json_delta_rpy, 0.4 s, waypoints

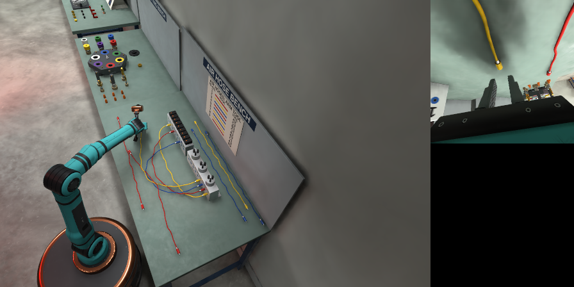R 672 419 56, 33 58 -75, -87 49 0, 26. Base. Camera 204 -811 1450, 45 45 -77, 78 -62 9

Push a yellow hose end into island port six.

{"arm": {"position": {"x": 2.4, "y": -1.0, "z": -39.6}}, "base": {"forward": -0.1, "left": 0.0, "turn_left": 0.0}}
